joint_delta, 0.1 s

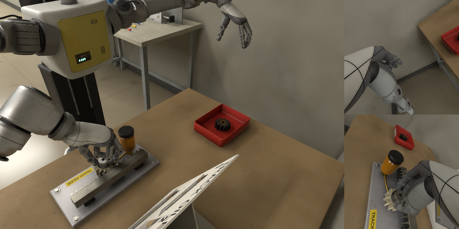R joints 97 88 -115 101 -42 35 125, 577 -327 75, 0 0 -100, 58 82 0, 22, tips 15 30 134, 27 68 135, 7 69 135, -11 46 60. L joints 58 84 -37 123 74 -80 54, 607 364 211, 0 0 -100, -100 0 0, 104, tips 9 10 133, 25 -112 135, 7 -113 135, -11 -113 131. Torso joints 620. Base. Camera 967 -546 542, -47 64 -61, 80 60 1

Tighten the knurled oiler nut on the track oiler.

R438460569423581653258501t500501499i500501500m500501500r500500500 L500499500499500500500500 B500500500
